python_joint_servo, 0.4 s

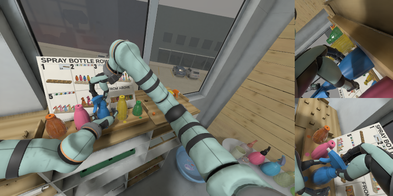R joints 87 40 -23 93 110 -119 51, 592 -83 174, 0 0 -100, 69 73 0, 16, tips 13 27 103, 18 54 104, 4 57 105. L joints 109 38 -95 111 12 -65 44, 592 -88 87, 98 -3 -17, 3 100 0, 67, tips 12 0 104, 18 -80 105, 3 -78 105. Torso joints 132. Base. Head -31 19. Camera 227 -49 415, 68 -49 -55, -50 -85 15
right.servo_j([1.514, 0.698, -0.406, 1.627, 1.913, -2.084, 0.884])
right.gripper.move(0.016)
right.move_thumb(0.013, 0.027, 0.103)
right.move_index(0.018, 0.054, 0.104)
right.move_middle(0.004, 0.057, 0.105)
left.servo_j([1.899, 0.662, -1.665, 1.941, 0.215, -1.140, 0.773])
left.gripper.move(0.067)
left.move_thumb(0.012, 0.000, 0.104)
left.move_index(0.018, -0.080, 0.105)
left.move_middle(0.003, -0.078, 0.105)
torso.move(0.132)
base.move(0.000, 0.000, 0.000)
head.move(-0.548, 0.337)

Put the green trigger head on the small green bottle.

right.servo_j([1.516, 0.697, -0.407, 1.619, 1.926, -2.089, 0.856])
right.gripper.move(0.019)
right.move_thumb(0.013, 0.022, 0.105)
right.move_index(0.018, 0.057, 0.105)
right.move_middle(0.004, 0.050, 0.105)
left.servo_j([1.897, 0.664, -1.657, 1.970, 0.232, -1.172, 0.772])
left.gripper.move(0.064)
left.move_thumb(0.013, 0.000, 0.105)
left.move_index(0.018, -0.078, 0.105)
